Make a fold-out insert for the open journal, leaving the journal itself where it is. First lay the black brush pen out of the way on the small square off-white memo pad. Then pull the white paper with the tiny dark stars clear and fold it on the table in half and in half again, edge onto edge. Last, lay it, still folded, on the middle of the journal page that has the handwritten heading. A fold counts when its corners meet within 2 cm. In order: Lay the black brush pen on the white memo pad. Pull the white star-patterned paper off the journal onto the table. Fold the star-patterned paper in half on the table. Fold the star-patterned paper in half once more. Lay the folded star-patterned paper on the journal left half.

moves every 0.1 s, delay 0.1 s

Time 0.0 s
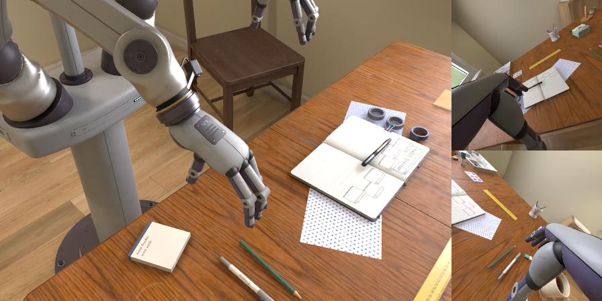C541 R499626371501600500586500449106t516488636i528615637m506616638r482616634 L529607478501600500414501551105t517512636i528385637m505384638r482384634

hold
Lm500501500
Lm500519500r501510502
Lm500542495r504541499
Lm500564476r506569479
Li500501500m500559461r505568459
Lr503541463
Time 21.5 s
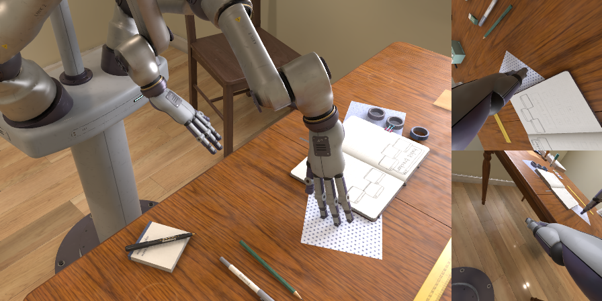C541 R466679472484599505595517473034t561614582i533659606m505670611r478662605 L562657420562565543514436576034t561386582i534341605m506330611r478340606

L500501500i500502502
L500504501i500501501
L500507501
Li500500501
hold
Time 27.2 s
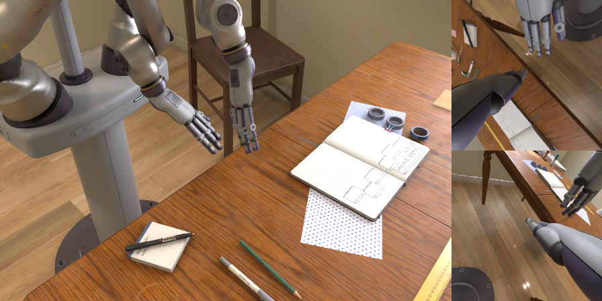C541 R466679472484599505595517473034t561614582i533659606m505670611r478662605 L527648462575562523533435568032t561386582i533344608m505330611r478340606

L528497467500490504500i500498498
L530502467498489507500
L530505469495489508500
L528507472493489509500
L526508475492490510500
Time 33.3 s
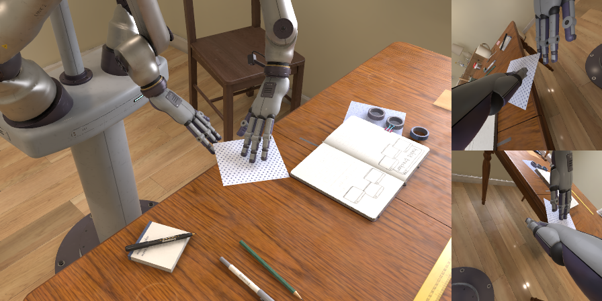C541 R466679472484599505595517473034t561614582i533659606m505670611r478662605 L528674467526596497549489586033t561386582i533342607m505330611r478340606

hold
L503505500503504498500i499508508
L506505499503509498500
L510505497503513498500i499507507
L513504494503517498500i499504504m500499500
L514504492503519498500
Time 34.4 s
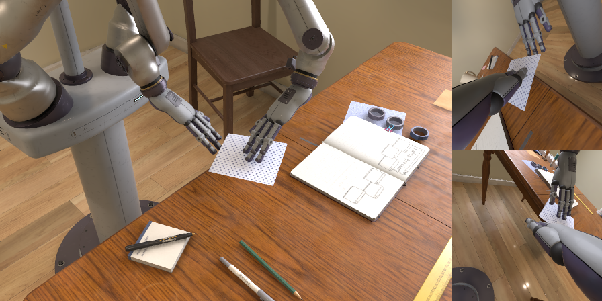C541 R466679472484599505595517473034t561614582i533659606m506670611r478662605 L538674458521597485587489549034t561386582i533342605m505329610r478340606

L508503488502519497500m500501500
L507503488501517497500m500501500
L505503491501512497500
L503503495501508497500
L502503498m500501501
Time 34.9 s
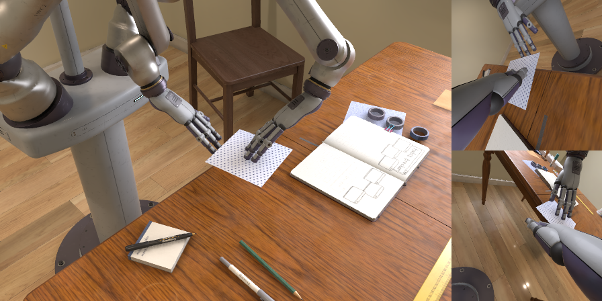C541 R466679472484599505595517474034t561614582i533659606m506670611r478662605 L541674453517597480596489525034t561386582i533341605m505330609r478340606

Lm500502503
L501503500
hold
L501502500i499505506
L502494500
L503486498501501497500i499505506m500501502
L510484490501502495500i500502503m500499500
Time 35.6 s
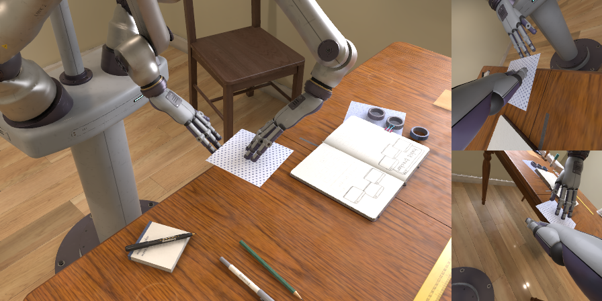C541 R466679472484599505595517474034t561614582i533659606m505670611r478662605 L541673453517596480596488524031t561386582i533345610m505331612r478340606

L519486481500503493500i500497496m500499499
L524490475499504492500i501495495m500499499
L525493474499505492500
L518500481499503494500i500498498
L510507491500501496500
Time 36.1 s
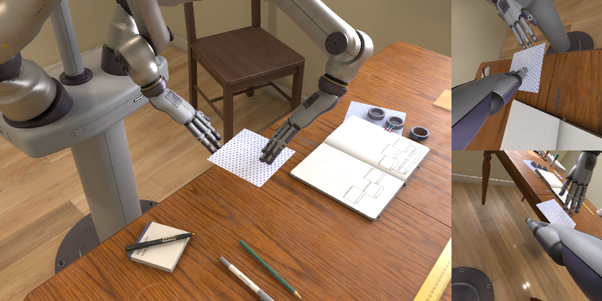C541 R466679472484599505595517473034t561614582i533659606m506670611r478662605 L552666442527594478596476517034t561386582i533341606m506330611r478340606

L504511497i500499499
L501512499
L500508500i500499499
Li500500499m500502503
hold
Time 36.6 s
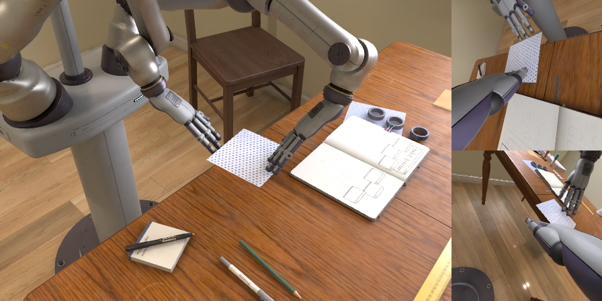C541 R466679472484599505595517474034t561614582i533659606m505670611r478662605 L554670440528593478595475517035t561386582i534340604m505329610r478340606

Lm500503503
Lt505503499i500502502m500501500
Lt504504497
Lt516508497
L501502500t537522495
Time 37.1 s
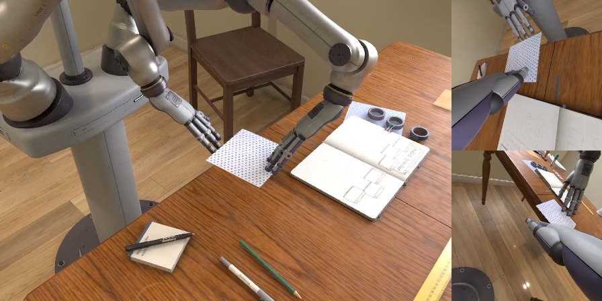C541 R466679472484599505595517473034t561614582i533659606m505670611r478662605 L554671440528593478595476517038t564389580i534340604m505329609r478340606

Lt537523495
Lt533526492
Lt527529489
Lt522528489
Lt516526489
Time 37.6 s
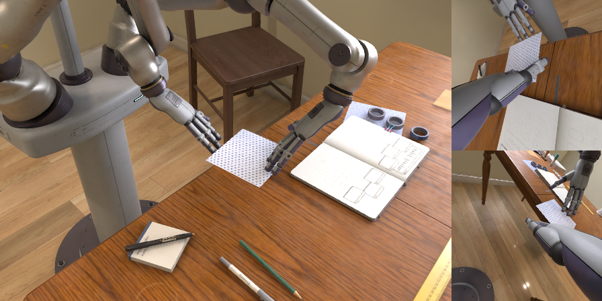C541 R466679472484599505595517474034t561614582i533659606m506670611r478662605 L554671440528593478595476517075t615425570i534340603m505329609r478340606

Lt512525489
Lt511529487
Lt509531486
Lt506530486
R502500501 Lt502523489
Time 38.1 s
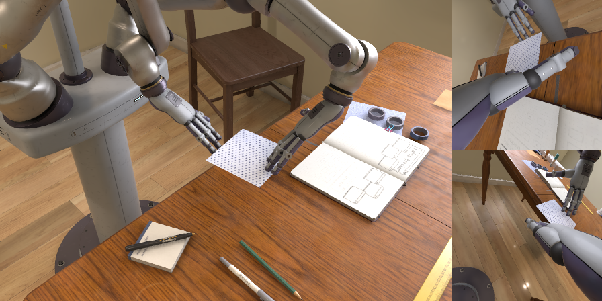C541 R466679472484599505595517474034t561614582i533659606m506670611r478662605 L554671440528593478595475517105t634469551i534340603m505329609r478340606

R508500502500502500500 L501503500501501498500t501513493
R514499503500504500500 L501504500502501498500
R517497497500503500500 Lm500501502
R517493491 L501504500
R513486491
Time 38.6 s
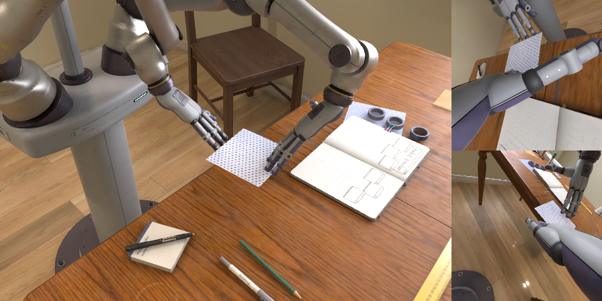C541 R471679472484599505594517470034t561614582i533659606m506670611r478662605 L554671440528594479595476517105t636486542i534340603m506328608r478340606

R508480495
R506478496
R506478495
R507478494
R508478494
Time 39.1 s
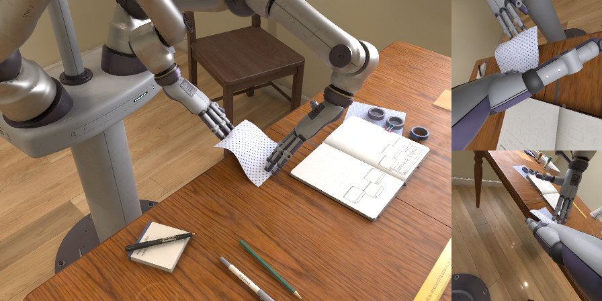C541 R477667468484599505594517470034t561614582i533659606m506670611r478662605 L554671440527594479596476517105t636486541i534340603m506328608r478340606

R510479493
R511481492
R513484490
R515485489
R516487488
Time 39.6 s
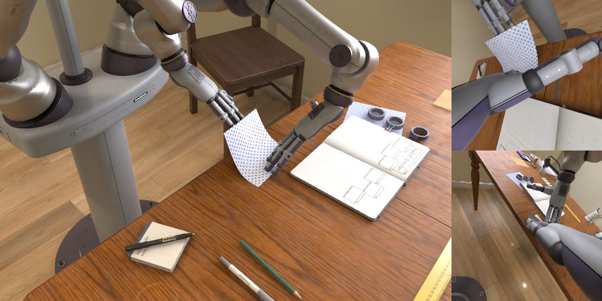C541 R482658464484599505594517470034t561614582i533659606m506670611r478662605 L554671440527594479596476517105t636486541i534340603m505328609r478340606

R517490487
R518494487
R519497486
R519501486
R518505486
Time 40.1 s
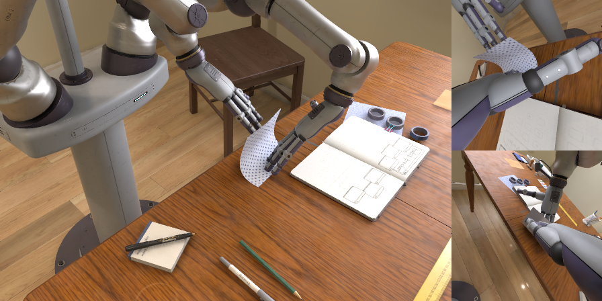C541 R492653456483598505594518470034t561614582i533659605m506670611r478662605 L554671440527594479596476517105t636486541i534340603m505328609r478340606

R516508488
R513510491
R508507495
hold
hold
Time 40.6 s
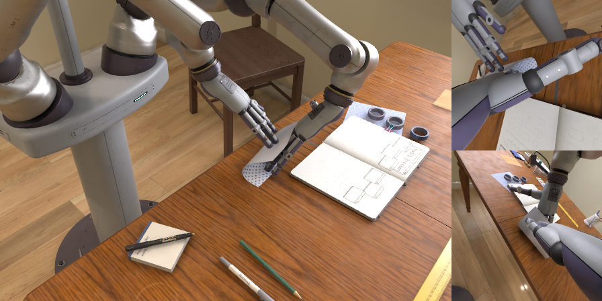C541 R499657452483598506594518470034t561614582i533659606m506670611r478662605 L554671440527594479596476517105t636486541i534340603m506328609r478340606

hold
R496504501
R492508502
R490509503
R491508503
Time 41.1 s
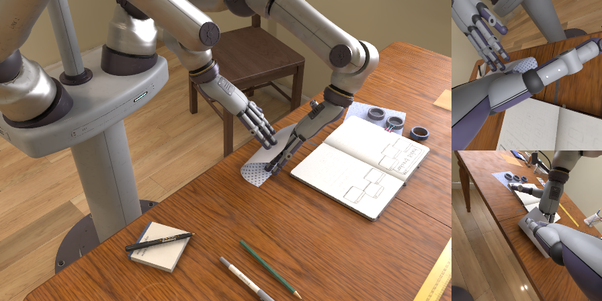C541 R497658452484599505594517470034t561614582i533659606m506670611r478662605 L554671440527594479596476517105t636486541i534340603m505328609r478340606

R495505502
R499502500
hold
hold
L501499500
L502494499
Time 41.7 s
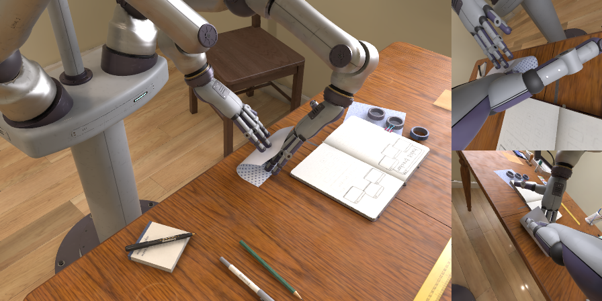C541 R495661453484599505594517470034t561614582i533659606m506670611r478662605 L554671440527594479596476517105t636486541i534340603m505328609r478340606

L509490497
L515489494
R500501500 L514492495
R500503500 L508496498
R500504500 L503499500
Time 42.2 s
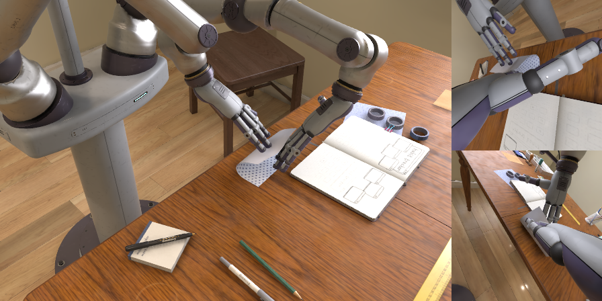C541 R495661453484599505594517470034t561614582i533659606m506670611r478662605 L559666439529593480595474516105t636486541i533342606m506330610r478340606

R500503500
R500502500
hold
L500500500500500500500
hold
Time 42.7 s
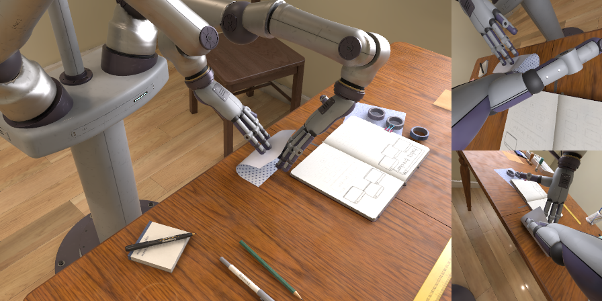C541 R495662453484599505594517470034t561614582i533659606m505670611r478662605 L559666439530593480595473517105t636486541i533342606m506330610r478340606

hold
L502499501500497500500
L503498504500494499500
L504497507499491499500
L504495511499486499500
R500502500 L505496512499483499500
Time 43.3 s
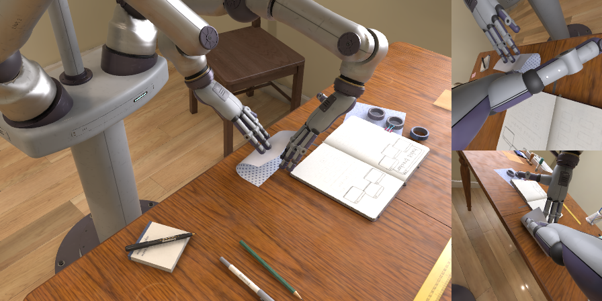C541 R495662453484599505594517470034t561614582i533659606m506670611r478662605 L561665442534593484591472530105t636486541i533342606m505330610r478340606

R499505500 L504493513499482498500
R500508500 L503494515499482499500
R500508499 L503492519499482500500
R500508499 L503491523499482502500
R500506500 L501493516500488502500
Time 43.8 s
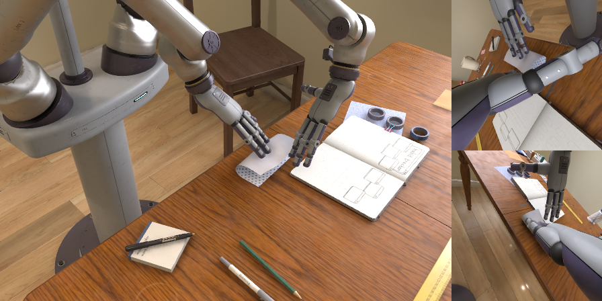C541 R495666452484599505594517470034t561614582i533659606m505670611r478662605 L563661452538592495575472560105t636486541i533342606m506330610r478340606

L500498506500495501500
hold
hold
hold
L500500500t493463518
Lt471430532
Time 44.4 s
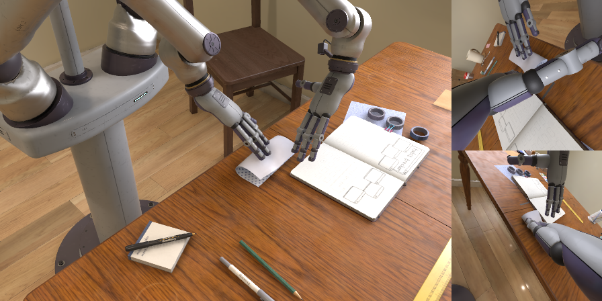C541 R495667453484599505594517470034t561614582i533659606m505670611r478662605 L563661453538592496572473563105t636479545i533342606m506330610r478340606

Lt438412536
Lt436434524
hold
hold
Lt488495501
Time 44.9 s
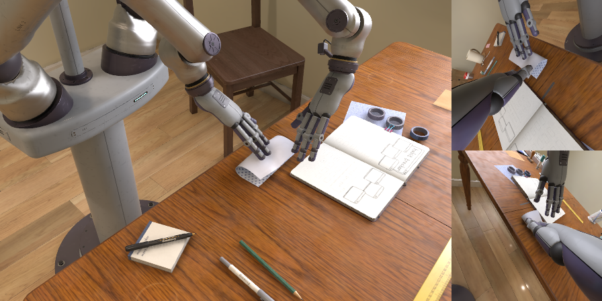C541 R495667453484599505594517470034t561614582i533659606m505670611r478662605 L563661453538592496572473563036t568389582i533342606m505330610r478340606

Lt493497500
hold
R500502500
R499505501
R499508501 L498499505500498500500
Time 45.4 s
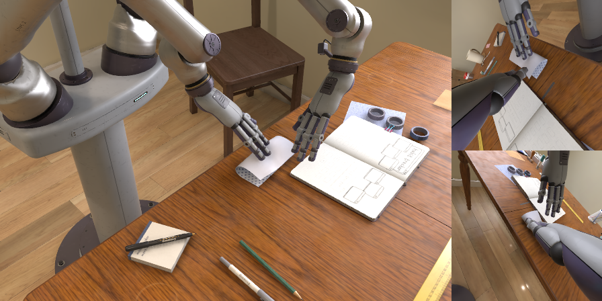C541 R495667453484599505594517470034t561614582i533659605m506670611r478662605 L563661453538592496572473563033t561386582i533342606m506330610r478340606

R499508501 L495497515499495501500
R499508500 L490496526499491503500
R499509501 L483496534499488504500
R499509501 L476498536498488504500
R499508501 L471501534498489504500
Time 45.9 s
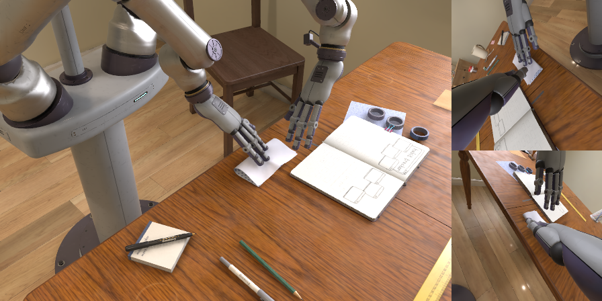C541 R494672453484599505594517470035t561614582i533659605m505672609r478662605 L556659468534594500562478576033t561386582i533342606m506330610r478340606

R499507500m500498502 L472503527499491503500
Rm500496504 L478504518500493502500
Rm500496505 L486503510500496502500
R498504501m500495506 L495501504
Rm500495507 L499500501
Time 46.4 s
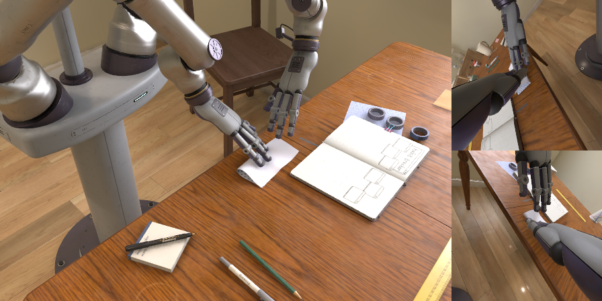C541 R495673453486599505594515470035t561614582i533659605m505673607r478662605 L545661477531595502554481582033t561386582i533342606m506330610r478340606

Rm500494508
L500500500
hold
Rm500493508 L503504499
L507513498499501499500
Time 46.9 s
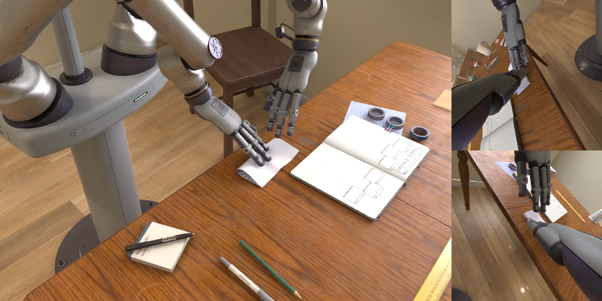C541 R495673453486599504594514469035t561614582i533659605m505672609r478662605 L546661476530595502554481582033t561386582i533342606m505330610r478340606

Rm500494507 L508517498
Rm500493508 L506516498
Rm500492509 L503515499
L501515500
Rm500492509 L500514500
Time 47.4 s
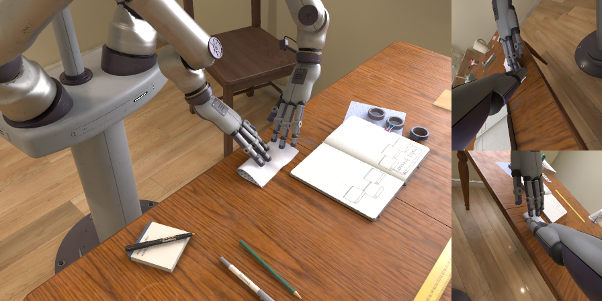C541 R495673453486599504594514469034t561614582i533659605m506671609r478662605 L548670476531595501554481582033t561386582i533342606m505330610r478340606

R496505501m500492509 L500513500
Rm500491509 L500510500
L500508500i500500501
Rm500491510 Lm500502502
Li500502502m500502503
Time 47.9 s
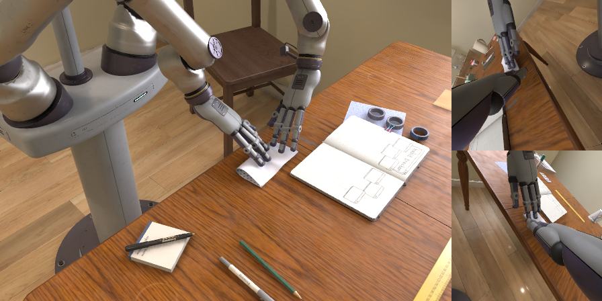C541 R495673453486599504594514469034t561614582i533659605m505671609r478662605 L549673476530596499555484582035t561386582i534339603m506328609r478340606

hold
Rm500491510 Li500503503m500503504
Rm500491510 Li500503504
R496504501 Lm500502502
R496497501m500491510 L499504501504500498500m500504504
R497489502m500491510 Li500503504
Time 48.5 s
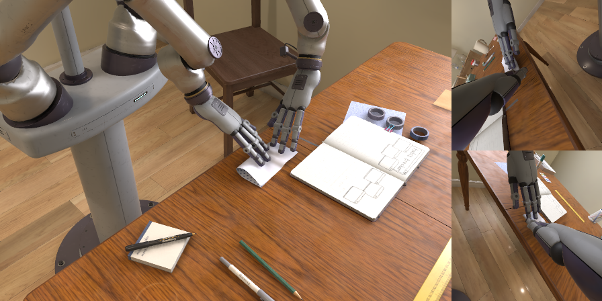C541 R495672453486599504594514469034t561614582i533659605m506669611r478662605 L549673475529596498555485582035t561386582i534340604m506329609r478340606

R497491504500502500500 Li499504505m500504505
R498497506498505496500m500499502 Lm500504505
R499505509496507493500m500506494
R500510511495509491500m500506493 Li499504505m500504505
R503512512494510489500m500506493 L500505501i499504505m500504505
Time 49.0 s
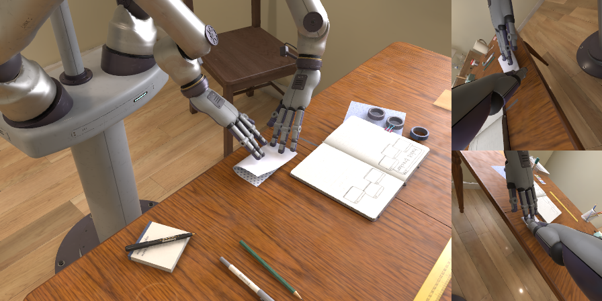C541 R494670455491600502592509463031t561614582i533659605m506664618r478662605 L548673475529596499555484582034t561386582i534340604m506329610r478340606

R505512512493511488500m500503496 Li499505505
R505512511494511488500m500503496 Li499505505m500505505
R505512510494509488500
R504512508495507491500 Li499504505m500505505
R503512506497504495500 Li499504506m500504506
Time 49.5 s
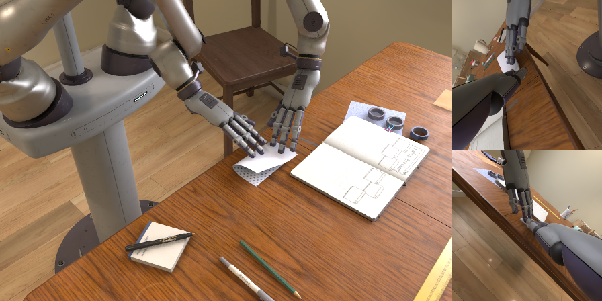C541 R497677461514599491582483445034t561614582i533659605m505671610r478662605 L548673475529596498555485582033t561386582i534341605m506330610r478340606

R502514503498502497500
R500515501499501499500
R500516500 Li499504504m500504505
R500516500 Li499504505
R499512500i500497503 Li499504504
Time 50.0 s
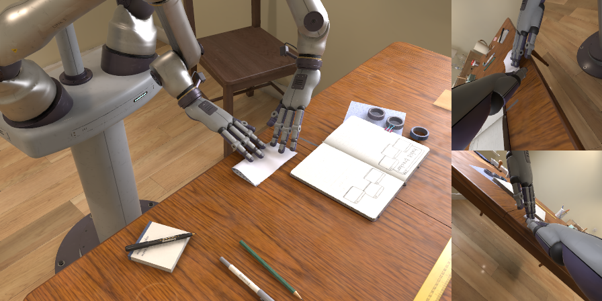C541 R498684462518597487579478443036t561614582i534661602m505673607r478662604 L548673475529596498555485582033t561386582i533342606m505330612r478340606

Rr500499501 Li499504504m500503503
Ri499495505m500496504 Li499504503m500503503
Ri499495506m500497504r500497503
Ri499495507m500493508r501496505 Lm500503502
Ri499495507m500493509r501495505 Lm500504503
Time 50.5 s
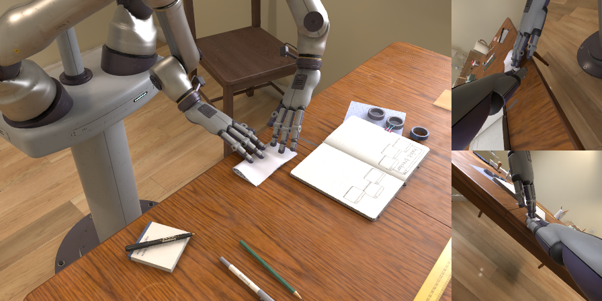C541 R498685462520597486578475443037t561614582i534661602m506674605r477663603 L548673475529596498555485582033t561386582i533342605m506330611r478340606

Ri499494508m500492509r501495506 Li499505505
Ri499494507m500492509 Li499504505
Ri499494507m500492510r501496505 Lm500505506
Rm500492510r501496505 Li499504506m500505507
R497505500m500491510 Li499505506
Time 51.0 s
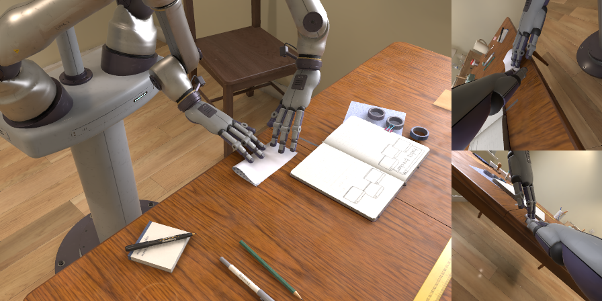C541 R499685462521597486578475443035t561614582i534659605m506672608r478661605 L548673475529596499555484582033t561386582i533341605m505330610r478340606

R497496500m500491510 Li499504506m500504505
R495487498i499495506m500491510r500496505
R489484488r500499502
R484487480i500502498m500497503r500502498 Li499503504m500503504
R484495480i501504495m500503497r500503496 Li500502502
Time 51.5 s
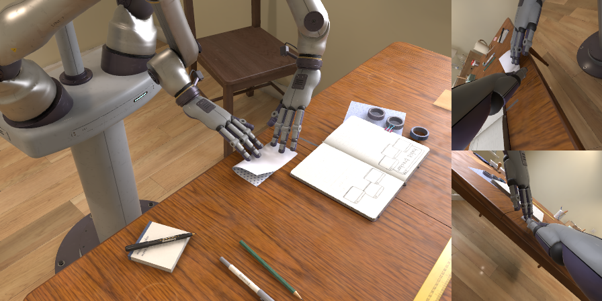C541 R496680460518598487579478443028t561614582i533654611m505664618r478657610 L548673475529596498555485582033t561386582i533342606m505331612r478340606

R489504485m500506493
R494511492i500502497m500506493 Lm500503503
R498515498 Li500502502m500503503
R500517500 Li500502501
R500515500
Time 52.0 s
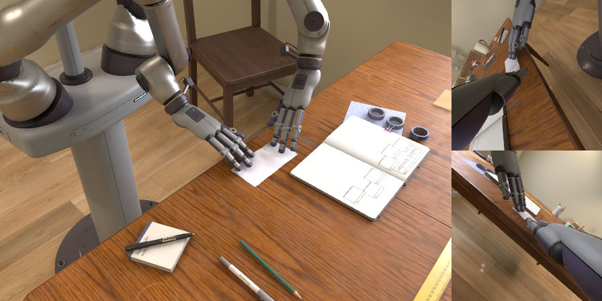C541 R491683454517598488579479443034t561614582i533659605m505671609r478660606 L548673475529596498555485582033t561386582i533341606m506330611r478340606

R499511500 Li499504503
Ri500498503m500496506 Lm500503504
Rm500495507r500497504
Ri500497505m500494508
Rm500493509r500496505 Li499503504
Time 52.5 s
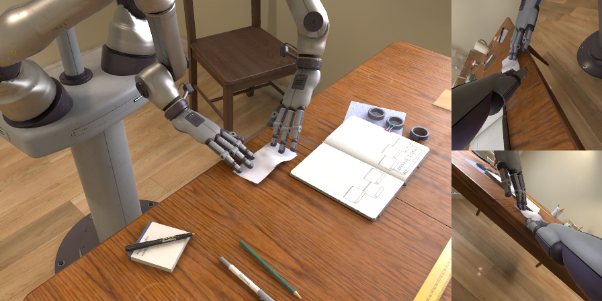C541 R491685453520597486579475444037t561614582i534661603m506674606r478662603 L548673475530596498555485582033t561386582i533342605m506330610r478340606

R499503500i499496505m500492510
R497493500503498505500i500497504m500492510r500496505 Li499503505
R494483499504497506500i500497504m500492510r500496505 Li499504505
R492475500503495507500m500494507r500499501 Lm500504504
R490473504503493507500i500501498m500499500r500502498 L499504501m500504504
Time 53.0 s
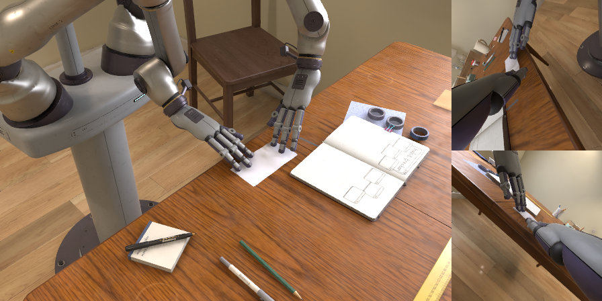C541 R490681453518598488581479445032t561614582i533658607m506667615r478658608 L548673475529596498555485582033t561386582i533342606m506330611r478340606

R483478513503490507500m500503497 L499496501i499503504
R476484520504488509500m500505494 L499489501
R474488523504486510500 L498485500502498499500m500501501
R475491522504485510500 L494486498500495500500i500498497m500497497
R477500518504486510500m500501498 L487490497499491502500i500497496
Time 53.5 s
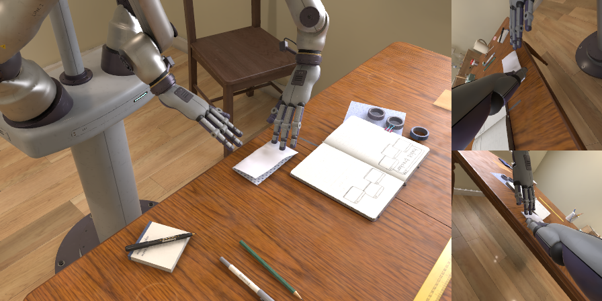C541 R478670463503600496593496464034t561614582i533659606m506670612r478660606 L548668475530595501553483583030t561386582i533345610m506333614r478340606

R480509514504486510500m500501498 L481494495498487503500
R484517510503486510500m500501498 L479497493497485504500m500499499
R487520506503487509500m500499500 L480497492496485504500i500499499
R491517503503491507500m500499501 L484498494497488503500
R494512502502494505500 L489498497498492502500
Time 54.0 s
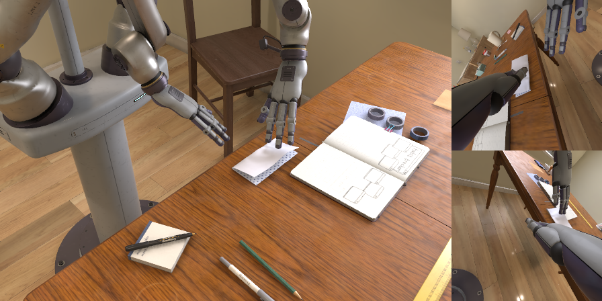C541 R468677469486599501598514489034t561614582i533659606m505670610r478660606 L537665472524597503531490594033t561386582i533341605m506330611r478340606

R498506501 L494499499
R499502500501499500500
L500500500500500500500
R500500500500500500500
hold
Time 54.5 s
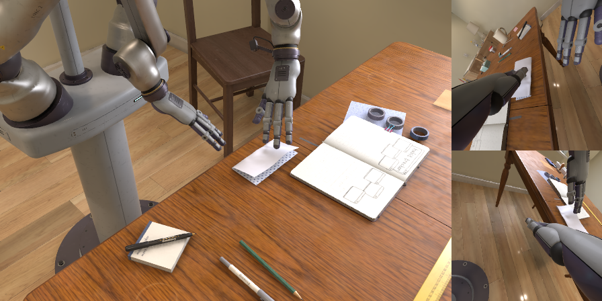C541 R467679469483598502598517494034t561614582i533659606m505670611r478660606 L535665471523597502527491596034t561386582i533341605m505330611r478340606

hold
L498506496
L496513494
L496515495501500501500
L498512498
